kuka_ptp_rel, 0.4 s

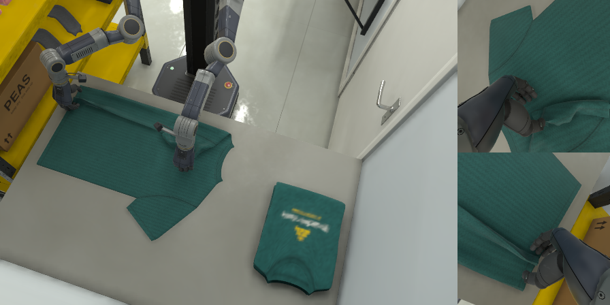R joints -13 66 68 53 -54 -86 -34, 577 -298 43, -50 1 -87, 87 0 -50, 45, tips 15 17 124, 21 77 125, 4 76 125, -12 77 122, -27 79 109. L joints 2 79 -60 3 60 -71 1, 677 198 44, -47 0 -88, -88 1 47, 45, tips 15 -17 124, 21 -76 125, 4 -76 125, -12 -77 122, -28 -79 109. Torso joints 568. Base. Camera 1209 452 1409, -40 -6 -91, -30 95 6

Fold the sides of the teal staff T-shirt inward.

R: PTP_REL {A1 0.55, A2 0.60, A3 -0.39, A4 -1.19, A5 -0.22, A6 0.00, A7 0.62}
R: GRIP(44.8)
L: PTP_REL {A1 -0.18, A2 0.21, A3 0.07, A4 -0.50, A5 0.05, A6 0.04, A7 -0.27}
L: GRIP(44.9)
